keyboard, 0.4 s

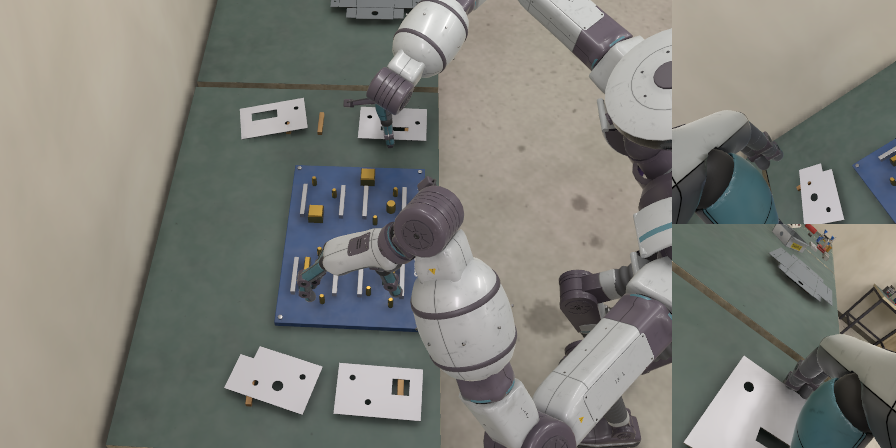R 88 1473 1423, 9 100 1, 11 -2 99, 106, tips 21 -7 153, 30 121 156, 6 120 155. L -13 1152 727, 0 100 0, 100 0 -7, 119, tips 21 14 152, 30 -130 154, 6 -130 154. Base. Camera 2342, -3 80 60, 100 4 0

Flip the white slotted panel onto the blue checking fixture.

R> r6 x15
